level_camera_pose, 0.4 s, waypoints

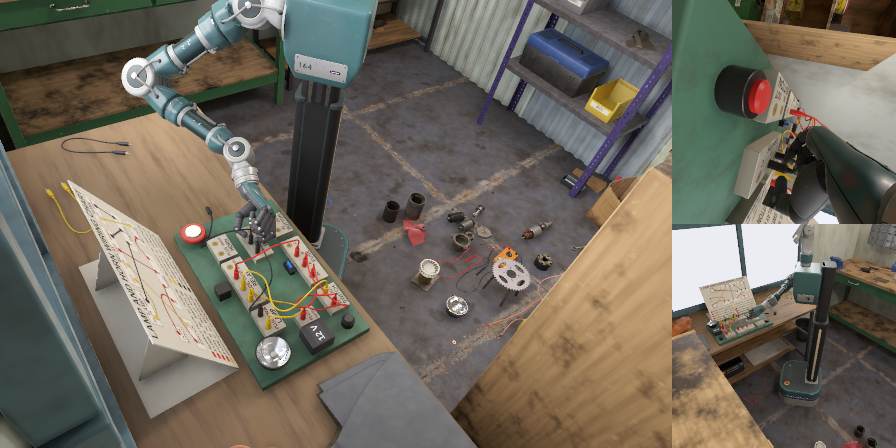R -82 949 772, -28 50 -82, 95 0 -33, 9, tips 18 29 106, 18 64 108, 6 43 72, -10 40 63, -21 39 57. Base. Camera 1791, 10 74 67, 99 -14 0
R480737443472550418595500467009t500500500i500500500m500500500r500500500l500500500 B500500500

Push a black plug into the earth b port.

R479738443472550418595500467009t500501500i500501500m500501503r500500502l500500502
